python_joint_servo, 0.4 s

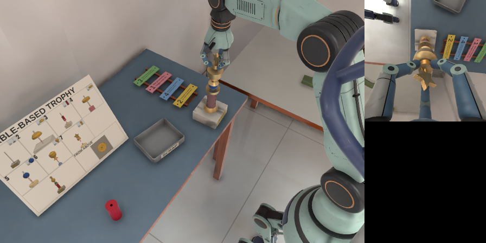R joints 20 20 77 4 74 1, 493 -176 295, 0 0 -100, 93 -37 0, 22, tips 0 -19 146, 16 10 146, -16 9 146. Torso joints 230. Base. Camera 131 526 976, 36 -49 -79, -81 -59 0
arm.servo_j([0.354, 0.342, 1.342, 0.061, 1.299, 0.012])
arm.gripper.move(0.022)
arm.move_thumb(0.000, -0.019, 0.146)
arm.move_index(0.016, 0.010, 0.146)
arm.move_middle(-0.016, 0.009, 0.146)
torso.move(0.230)
base.move(0.000, 0.000, 0.000)

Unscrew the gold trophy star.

arm.servo_j([0.355, 0.341, 1.340, 0.063, 1.302, -0.902])
arm.gripper.move(0.007)
arm.move_thumb(0.000, -0.007, 0.140)
arm.move_index(0.001, 0.000, 0.137)
arm.move_middle(-0.001, 0.000, 0.137)
